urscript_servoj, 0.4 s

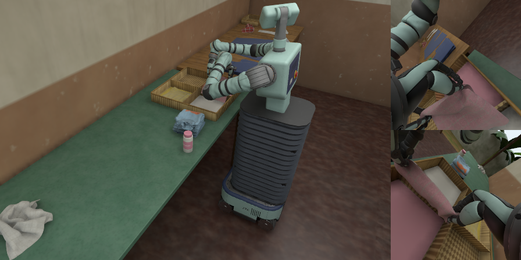R joints 54 48 -39 92 120 -90 -22, 493 -141 145, 0 0 -100, -1 100 0, 0, tips 11 29 105, 18 40 105, 4 42 106. L joints 62 11 -53 102 86 -92 25, 349 -142 158, 0 1 -100, -1 100 1, 0, tips 13 -34 104, 18 -44 105, 3 -38 105. Torso joints 255. Base. Camera -267 1494 1016, 38 -71 -60, -88 -48 2
servoj([0.9453, 0.8377, -0.6855, 1.6069, 2.0925, -1.5731, -0.3811]) # right
rq_move(255) # right
set_thumb([0.011, 0.029, 0.105]) # right
set_index([0.018, 0.040, 0.105]) # right
set_middle([0.004, 0.042, 0.106]) # right
servoj([1.0898, 0.1939, -0.9294, 1.7859, 1.5073, -1.6022, 0.4301]) # left
rq_move(255) # left
set_thumb([0.013, -0.034, 0.104]) # left
set_index([0.018, -0.044, 0.105]) # left
set_middle([0.003, -0.038, 0.105]) # left
set_torso([0.255])
set_base([0.000, 0.000, 0.0000])

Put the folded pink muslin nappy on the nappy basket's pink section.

servoj([0.8654, 0.8719, -0.6530, 1.5669, 2.1041, -1.5725, -0.4996]) # right
set_thumb([0.017, 0.062, 0.089]) # right
set_index([0.015, 0.021, 0.094]) # right
set_middle([0.004, 0.029, 0.099]) # right
servoj([1.0926, 0.0960, -0.9850, 1.6358, 1.4114, -1.4955, 0.3550]) # left
set_thumb([0.017, -0.061, 0.089]) # left
set_index([0.016, -0.028, 0.096]) # left
set_middle([0.005, -0.028, 0.099]) # left
